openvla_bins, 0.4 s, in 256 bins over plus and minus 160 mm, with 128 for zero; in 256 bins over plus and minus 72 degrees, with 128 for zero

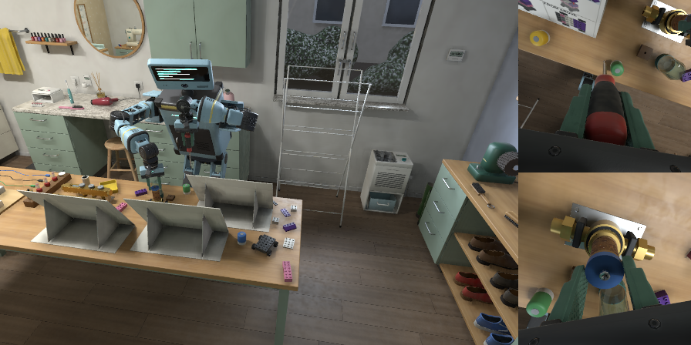R -539 75 1605, -3 86 52, -93 16 -33, 39. L -361 -149 1590, -3 85 52, -100 -4 1, 29. Base. Camera 1057, 3 -86 -52

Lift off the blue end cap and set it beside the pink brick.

128 122 124 128 128 128 80 128 128 128 128 128 128 0 128 128 128
